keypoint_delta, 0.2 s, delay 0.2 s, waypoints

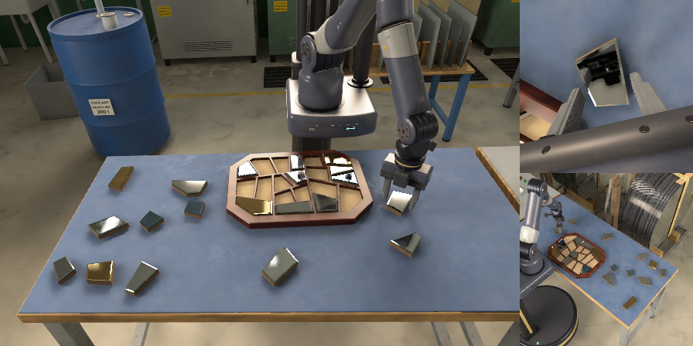R 333 695 731, 0 100 1, 82 0 -57, 60. Base. Camera 722, -3 63 78, 100 5 0

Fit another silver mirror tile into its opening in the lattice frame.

R500502500519500487483500513 B500501500
